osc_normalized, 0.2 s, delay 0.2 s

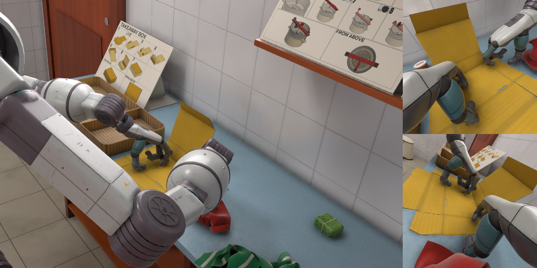R 629 -225 1, 4 7 -100, 43 90 8, 28, tips 24 25 133, 25 92 135, 9 54 93. L 584 -58 0, -6 -32 -95, -98 19 -1, 27, tips 25 -25 132, 25 -91 134, 9 -54 93. Base. Camera -148 -1115 893, 58 65 -50, 77 -63 8

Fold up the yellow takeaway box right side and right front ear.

[0.001, 0.009, -0.001, 0.000, 0.000, 0.000, 0.52, 0.003, 0.007, 0.001, 0.000, 0.000, 0.000, 0.000, 0.000, 0.000, 0.000, 0.000, 0.000, 0.000, 0.000, 0.000, 0.51, 0.000, 0.000, 0.000, -0.002, -0.008, 0.005, 0.000, 0.000, 0.000, 0.000, 0.000, 0.000]
